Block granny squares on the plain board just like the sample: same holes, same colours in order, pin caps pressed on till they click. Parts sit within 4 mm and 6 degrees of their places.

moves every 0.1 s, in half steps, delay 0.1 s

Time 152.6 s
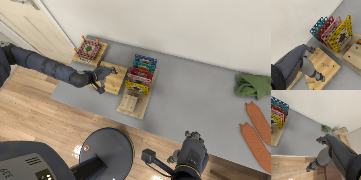C569 R531620240500600500567500574096t515488623i521606624m504606625r487607622l472604602e537583144 L451662328502600506440506420096t515512623i523394624m506399625r490460566l479461560e359597329

L500498500
L498480501
L498458501500498500500t500494502i501503501m500503500
L525446510498494501500t500484502i501511501m500511500
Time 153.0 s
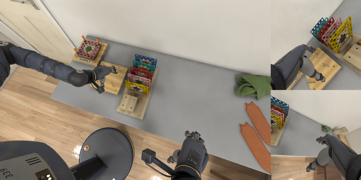C569 R531620240500600500567500574096t515488623i521606624m504606625r487607622l472604602e537583144 L451659328502600506440506420096t515512623i523395625m506393626r490460566l479461560e359597329

L561444521498488501500i500512501m500512500
L595456526496482501500i500510500m500511500e604500519
L613474529496476501500t500493499i500509499m500511500e624504512
L615480532496476501500t500491500i500510500m500512500
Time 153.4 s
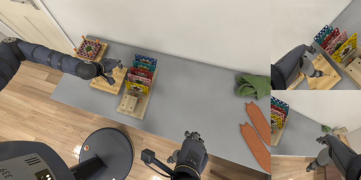C569 R531620240500600500567500574096t515488623i521606624m504606625r487607622l472604602e537583144 L469649333501600503451503413071t515495625i524410626m506408626r490460566l479461560e378596333

L608480533496476501500t500490500i500510500m500512500
L596482528497480500500t500489500i500512500m500512500
L585484524499482498500t500491500i500511500m500512500
L568500518499488498500t500491500i500512500m500513500
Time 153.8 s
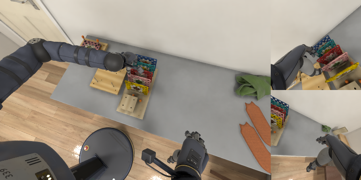C569 R531620240500600500567500574096t515488623i521606624m504606625r487607622l472604602e537583144 L488645338500600500463500407048t515485625i524422626m506421626r490460566l479461560e397596331

L551518514500494500500t500491500m500511500e552500484
L532524509t500491500i500506500m500506500
L519518507t500495500i500504500m500503500
L508510503t501498499i500503499m500502499
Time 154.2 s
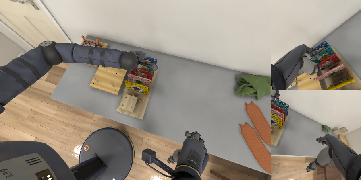C569 R532620240500600500567500574096t515488623i521606624m504606625r487607622l472604602e537583144 L498648341499600500467500405027t515474625i524432626m506433626r490460566l479461560e409596327

Lt500498500i500502500m500501500
Lt500499500i500501500
Lt500499500
L500502500
L498516501
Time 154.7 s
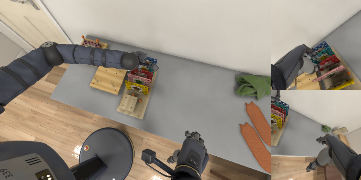C569 R532620240500600500567500574096t515488623i521606624m504606625r487607622l472604602e537583144 L499649341500600500467500405023t515472625i524435626m506434626r490460566l479461560e410597326

L500534503
L501544504
L501544504
L500534503
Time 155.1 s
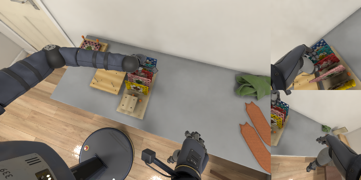C569 R531620240500600500567500574096t515488623i521606624m504606625r487607622l472604602e537583144 L499656341500600500467500405022t515472624i524435626m506434626r490460566l479461560e410600325

L501522502
hold
L500504500
Lt500497500i500503500m500503500
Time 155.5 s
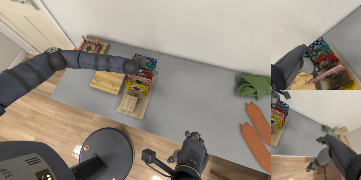C569 R531620240500600500567500574096t515488623i521606624m504606625r487607622l472604602e537583144 L499660342500600500467500405022t515472624i524435626m506434626r490460566l479461560e411602324

Lt500495500i500506500m500506500
Lt500495500i500506500
Lt500495500i500506500m500506500
Lt500495500i500506500m500506500
Li500506500m500506500
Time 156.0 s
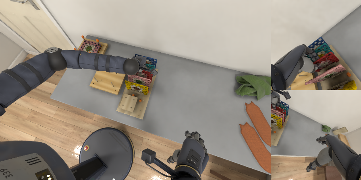C569 R531620240500600500567500574096t515488623i521606624m504606625r487607622l472604602e537583144 L499660342500600500467500405010t515466624i524442626m506441626r490460566l479461560e410602324

Lt500495500i500507500m500506500
Lt500498499i500504499m500502499
Lt501490496i499505497m500504497r500500499l500499499
Lt502482493i498507495m500507495r500500497l500500497
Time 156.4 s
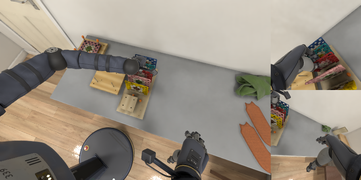C569 R531620240500600500567500574096t515488623i521606624m504606625r487607622l472604602e537583144 L499660342500600500467500405004t515465625i524446627m506446626r490460566l479461560e410602324

Lt502478491i497508495m500508495l501500497
Lt502480492r500500497l501500497
Lt502481493i497510497r500500497l501499497
Li498510496
